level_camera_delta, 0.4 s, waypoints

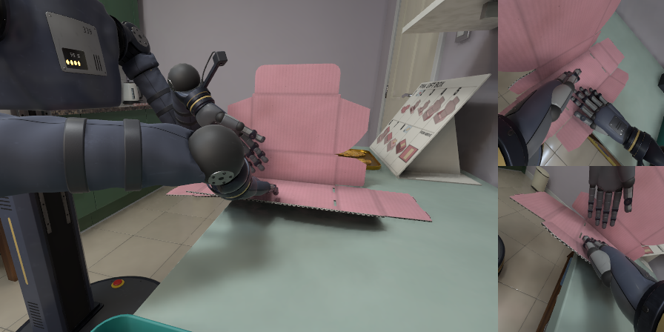R -13 242 434, 7 98 18, 28 -19 94, 29, tips 51 105 74, 27 143 97, 4 154 101, -18 145 97, -40 122 85. L -28 119 506, 21 56 -80, -68 -50 -53, 29, tips 55 -104 74, 27 -143 97, 4 -154 102, -17 -145 97, -40 -123 85. Base. Camera 1011, 0 27 96, 100 -1 0

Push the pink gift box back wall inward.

R497517496491500505485t500500500i500498502m500473522r500500501l500500501 L549502489493477521500t501500500i500499499r500501501l500500500
